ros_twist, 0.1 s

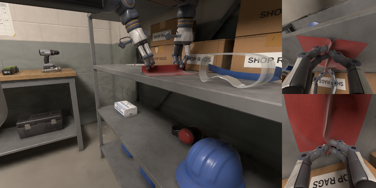R 676 -460 980, 8 5 -100, 86 50 9, 0, tips 0 -7 143, 12 7 144, -12 7 145. L 617 -333 981, 8 -38 -92, 90 42 -9, 0, tips 0 8 143, 12 -10 145, -12 -8 145. Camera 40 -444 1018, 94 24 -26, 24 -97 -1

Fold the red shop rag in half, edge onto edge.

right_twist: {linear: {x: 0.002, y: 0.004, z: 0.047}, angular: {x: 0.08, y: -0.20, z: 0.00}}
right_gripper: {position: 0.000}
right_thumb: {thumb_x: 0.000, thumb_y: 0.014, thumb_z: -0.005}
right_index: {index_x: 0.000, index_y: 0.000, index_z: 0.000}
right_middle: {middle_x: 0.000, middle_y: 0.000, middle_z: 0.000}
left_twist: {linear: {x: 0.000, y: 0.003, z: 0.040}, angular: {x: 0.08, y: -0.19, z: 0.00}}
left_gripper: {position: 0.000}
left_thumb: {thumb_x: 0.000, thumb_y: 0.016, thumb_z: 0.006}
left_index: {index_x: 0.000, index_y: -0.016, index_z: 0.007}
left_middle: {middle_x: 0.000, middle_y: -0.018, middle_z: 0.004}
